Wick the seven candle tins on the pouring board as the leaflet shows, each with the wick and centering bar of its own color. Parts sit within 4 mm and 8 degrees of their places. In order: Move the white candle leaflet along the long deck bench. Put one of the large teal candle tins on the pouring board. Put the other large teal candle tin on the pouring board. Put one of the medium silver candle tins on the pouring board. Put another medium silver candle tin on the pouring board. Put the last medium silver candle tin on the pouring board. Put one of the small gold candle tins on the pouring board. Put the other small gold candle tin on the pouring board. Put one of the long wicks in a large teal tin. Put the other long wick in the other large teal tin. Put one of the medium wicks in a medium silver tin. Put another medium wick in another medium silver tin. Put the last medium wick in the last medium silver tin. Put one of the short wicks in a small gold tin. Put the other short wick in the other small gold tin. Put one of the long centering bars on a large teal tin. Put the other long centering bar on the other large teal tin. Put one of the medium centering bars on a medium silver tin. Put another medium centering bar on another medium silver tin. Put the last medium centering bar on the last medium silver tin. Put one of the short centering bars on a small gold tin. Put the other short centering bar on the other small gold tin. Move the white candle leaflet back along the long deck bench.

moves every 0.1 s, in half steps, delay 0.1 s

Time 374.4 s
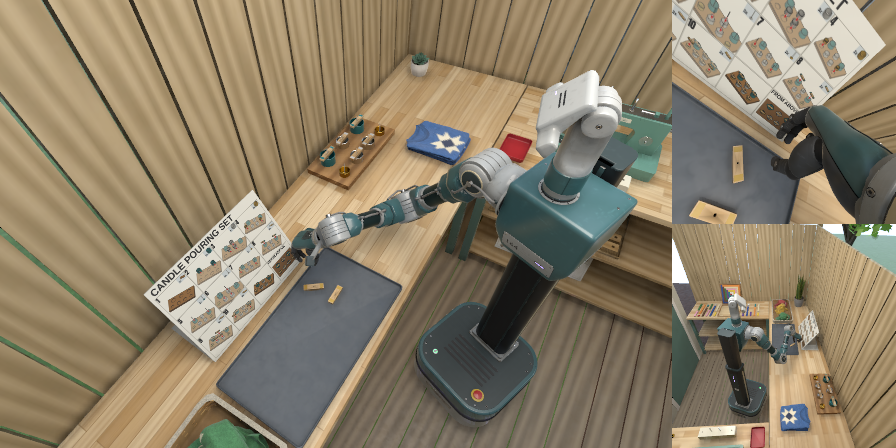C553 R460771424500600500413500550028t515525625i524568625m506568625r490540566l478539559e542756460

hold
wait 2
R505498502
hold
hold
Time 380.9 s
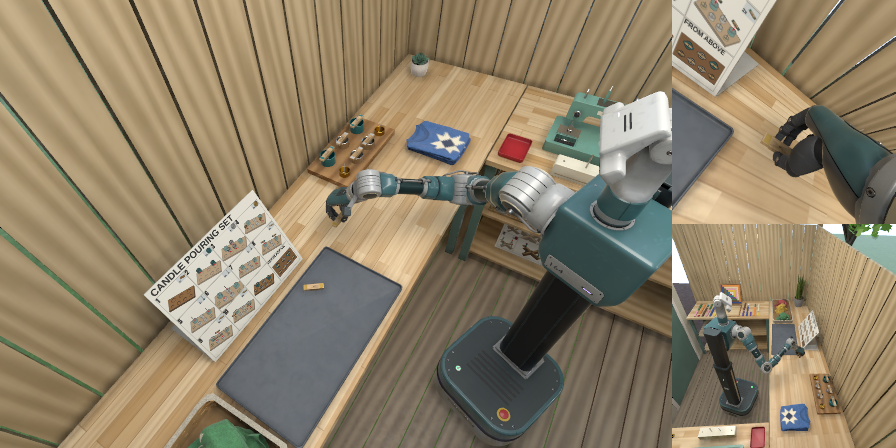C553 R484772468500600499413500550015t515533624i524563626m506562625r490541561l479540555e586748468

R511484617502502499500
R511484617
R511484617501502502500
R513482616501502502500
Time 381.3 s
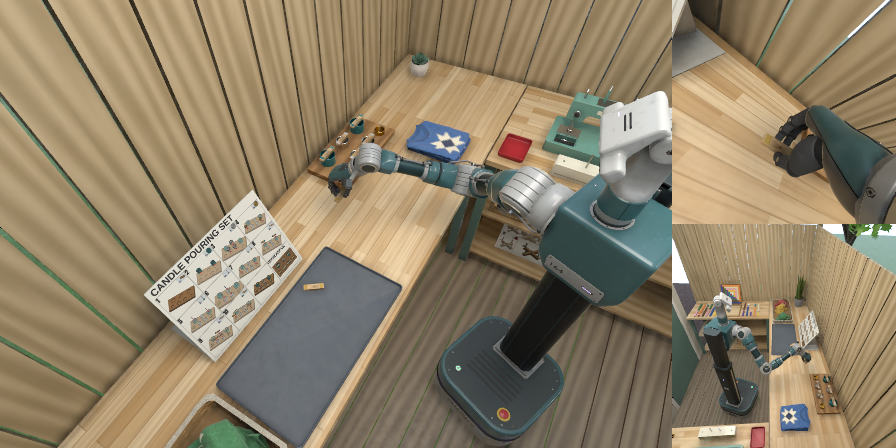C553 R486769493500600500414501551015t514533624i524562626m506563625r490541561l479540555e588743473

R513482616
R510484615
R509488607
R508492594t501503500i499498499
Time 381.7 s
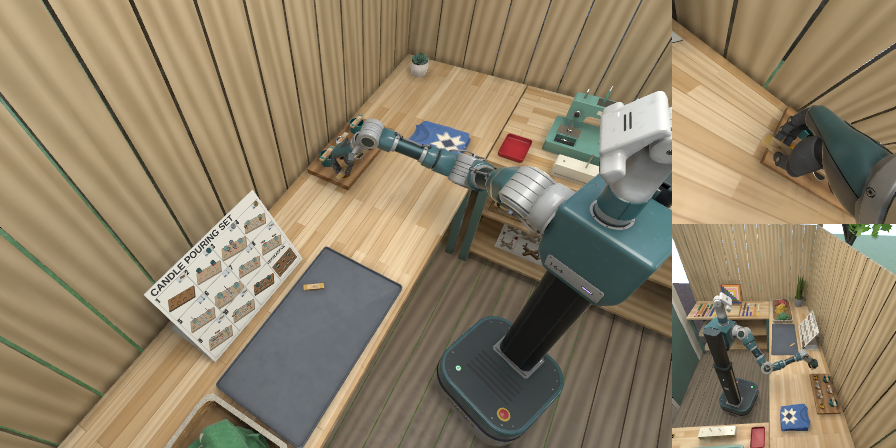C553 R488766517500600499414500551015t514533624i524562626m506563625r490541561l479540555e586737477

R508502566
R505510539
R502508516
R502502504
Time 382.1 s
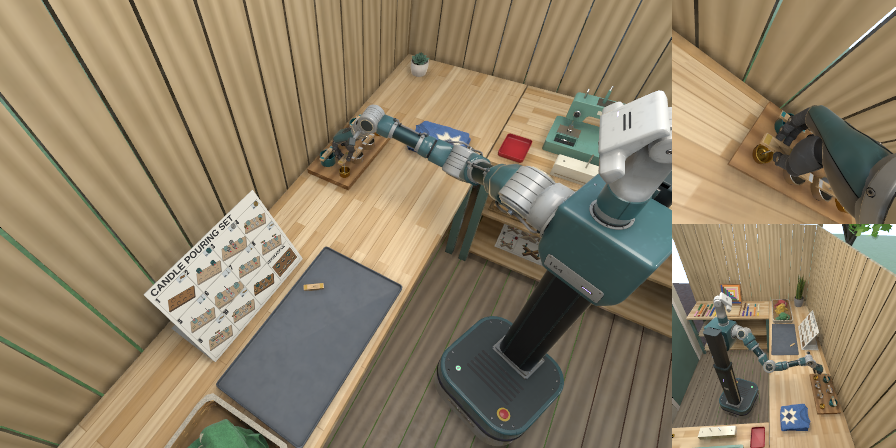C553 R490766532500600499414500551015t515532624i523562625m506562625r490541561l479540555e583732479

hold
hold
hold
hold
R498498494
